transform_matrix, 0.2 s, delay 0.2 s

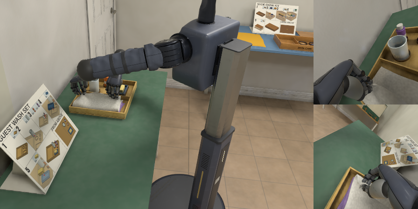R 461 135 105, 0 0 -100, -47 88 0, 2, tips 15 49 123, 21 65 125, 4 67 125, -12 63 122, -28 63 110. L 631 249 102, 0 0 -100, -100 -7 0, 0, tips 16 -31 124, 24 -44 123, 4 -44 124, -12 -47 122, -28 -49 109. Base. Camera -573 1113 975, 51 -67 -54, -77 -64 6
right matrix: -0.884 -0.468 -0.003 0.461 -0.468 0.884 0.002 0.135 0.002 0.003 -1.000 0.105; gripper: 0.002; thumb: 0.015 0.049 0.123; index: 0.021 0.065 0.125; middle: 0.004 0.067 0.125; ring: -0.012 0.063 0.122; little: -0.028 0.063 0.110
left matrix: 0.069 -0.998 -0.003 0.631 -0.998 -0.069 -0.002 0.249 0.002 0.003 -1.000 0.102; gripper: 0.000; thumb: 0.016 -0.031 0.124; index: 0.024 -0.044 0.123; middle: 0.004 -0.044 0.124; ring: -0.012 -0.047 0.122; little: -0.028 -0.049 0.109
base: 0.000 0.000 0.000

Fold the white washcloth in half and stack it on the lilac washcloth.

right matrix: -0.885 -0.465 -0.001 0.479 -0.465 0.885 -0.001 0.106 0.001 -0.001 -1.000 0.069; gripper: 0.000; thumb: 0.018 0.065 0.115; index: 0.021 0.053 0.122; middle: 0.004 0.063 0.123; ring: -0.012 0.062 0.122
left matrix: 0.068 -0.998 0.001 0.651 -0.998 -0.068 0.000 0.219 0.000 -0.001 -1.000 0.069; thumb: 0.018 -0.055 0.115; index: 0.019 -0.036 0.119; middle: 0.005 -0.041 0.122; ring: -0.012 -0.048 0.122
